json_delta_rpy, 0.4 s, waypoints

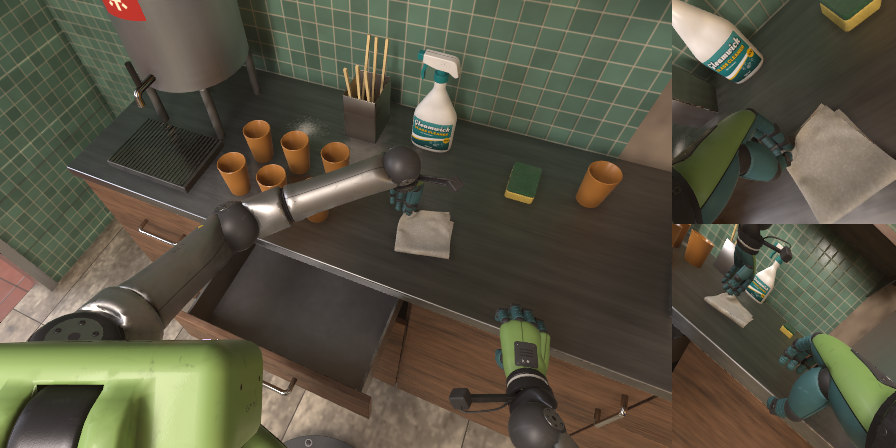R 486 -210 969, 42 17 -89, 82 35 45, 49, tips 15 15 125, 22 79 125, 4 79 126, -13 79 122, -28 82 109. L 672 76 936, -22 -5 -98, -95 -21 22, 0, tips 15 -46 122, 21 -56 125, 4 -54 125, -13 -50 122, -28 -52 109. Camera 109 -160 1771, 44 36 -82, 55 -83 -7

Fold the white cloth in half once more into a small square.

{"right": {"thumb": {"thumb_x": 0.1, "thumb_y": 0.2, "thumb_z": 0.0}, "index": {"index_x": -0.1, "index_y": -0.2, "index_z": 0.0}, "middle": {"middle_x": 0.0, "middle_y": 0.1, "middle_z": 0.0}, "ring": {"ring_x": 0.0, "ring_y": -0.4, "ring_z": 0.0}, "little": {"little_x": 0.1, "little_y": -0.8, "little_z": -0.3}}, "left": {"position": {"x": -0.6, "y": -0.6, "z": -6.8}, "rotation": {"roll": 0.0, "pitch": 0.0, "yaw": -0.3}, "thumb": {"thumb_x": 1.9, "thumb_y": -12.7, "thumb_z": -5.9}, "index": {"index_x": -0.3, "index_y": 10.7, "index_z": -3.9}, "middle": {"middle_x": 0.6, "middle_y": 4.7, "middle_z": -2.1}, "ring": {"ring_x": 0.0, "ring_y": 0.1, "ring_z": 0.0}, "little": {"little_x": 0.1, "little_y": 0.0, "little_z": 0.0}}}
